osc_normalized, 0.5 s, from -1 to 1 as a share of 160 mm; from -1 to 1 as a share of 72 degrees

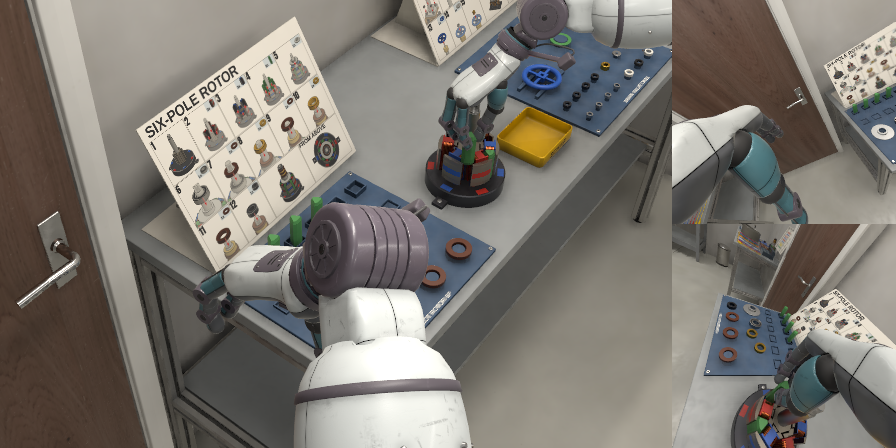R 668 -390 147, 0 2 -100, 62 78 2, 6, tips 22 44 153, 34 71 155, 9 70 153. L 585 357 437, 0 0 -100, -100 0 0, 119, tips 21 14 152, 30 -130 154, 6 -130 154. Camera 219 851 1242, 36 -60 -72, -86 -51 0

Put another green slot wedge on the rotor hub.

[0.001, 0.001, -0.150, 0.000, 0.000, 0.000, 1.00, -0.011, -0.033, 0.012, 0.009, 0.032, 0.016, 0.000, 0.000, 0.000, 0.000, 0.000, 0.000, 0.000, 0.000, 0.000, -1.00, 0.000, 0.000, 0.000, 0.000, 0.000, 0.000, 0.000, 0.000, 0.000]
